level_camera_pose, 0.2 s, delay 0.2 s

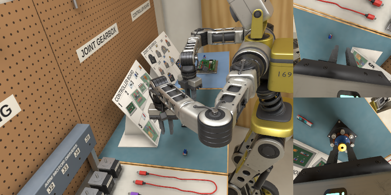R 110 601 951, 0 100 0, 58 0 -82, 26. L -22 596 734, 0 100 0, -97 0 25, 24. Base. Camera 728, -9 50 86, 98 18 0
R528650488500600500558500418026 L495649434500600500403500525024 B500500500

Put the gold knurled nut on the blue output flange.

R528652488500600500550500414000
